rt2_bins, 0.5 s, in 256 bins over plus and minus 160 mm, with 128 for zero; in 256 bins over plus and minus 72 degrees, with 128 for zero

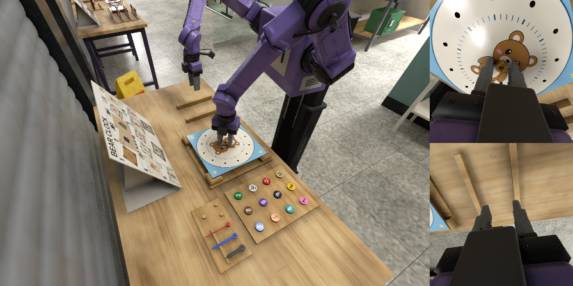R 459 -108 134, 0 1 -100, 17 -99 -1, 40. L 424 212 53, -1 0 -100, 79 -62 -1, 30. Base. Camera 636 738 646, -21 -65 -73, -95 32 -2

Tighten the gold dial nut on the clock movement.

0 128 128 128 128 128 128 146 128 128 127 128 127 170 174 128 128 128
